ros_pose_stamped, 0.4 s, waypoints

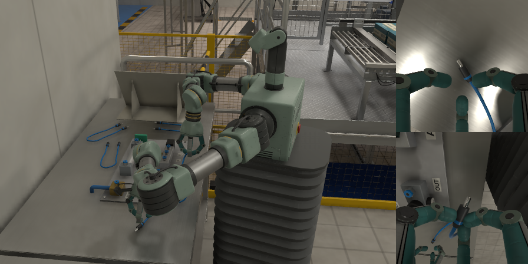R 321 48 131, 3 16 -99, -97 26 2, 7, tips 0 -16 132, 5 7 130, -7 7 130. L 375 361 42, 5 20 -98, 97 -23 0, 32, tips 0 24 133, 21 -12 132, -21 -12 132. Base. Camera -172 1264 912, 31 -83 -46, -93 -36 0
right_pose: {position: {x: 0.3211, y: 0.0483, z: 0.1309}, orientation: {x: -0.607, y: 0.791, z: 0.057, w: 0.060}}
right_gripper: {position: 0.0071}
right_thumb: {thumb_x: 0.0000, thumb_y: -0.0161, thumb_z: 0.1322}
right_index: {index_x: 0.0052, index_y: 0.0070, index_z: 0.1303}
right_middle: {middle_x: -0.0067, middle_y: 0.0071, middle_z: 0.1299}
left_pose: {position: {x: 0.3754, y: 0.3612, z: 0.0417}, orientation: {x: -0.778, y: -0.619, z: -0.084, w: 0.063}}
left_gripper: {position: 0.0319}
left_thumb: {thumb_x: 0.0000, thumb_y: 0.0239, thumb_z: 0.1327}
left_index: {index_x: 0.0208, index_y: -0.0123, index_z: 0.1323}
left_middle: {middle_x: -0.0207, middle_y: -0.0118, middle_z: 0.1322}
base: {forward: 0.0000, left: 0.0000, turn_left: 0.000}

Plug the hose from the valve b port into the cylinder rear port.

right_pose: {position: {x: 0.3211, y: 0.0486, z: 0.1309}, orientation: {x: -0.606, y: 0.791, z: 0.057, w: 0.060}}
right_gripper: {position: 0.0000}
right_thumb: {thumb_x: 0.0000, thumb_y: 0.0038, thumb_z: 0.1192}
right_index: {index_x: -0.0068, index_y: -0.0080, index_z: 0.1132}
right_middle: {middle_x: 0.0054, middle_y: -0.0099, middle_z: 0.1149}
left_pose: {position: {x: 0.3776, y: 0.3620, z: 0.0029}, orientation: {x: -0.778, y: -0.619, z: -0.086, w: 0.066}}
left_gripper: {position: 0.0322}
left_thumb: {thumb_x: 0.0000, thumb_y: 0.0234, thumb_z: 0.1319}
left_index: {index_x: 0.0210, index_y: -0.0125, index_z: 0.1324}
left_middle: {middle_x: -0.0209, middle_y: -0.0118, middle_z: 0.1323}
base: {forward: 0.0000, left: -0.0001, turn_left: 0.000}
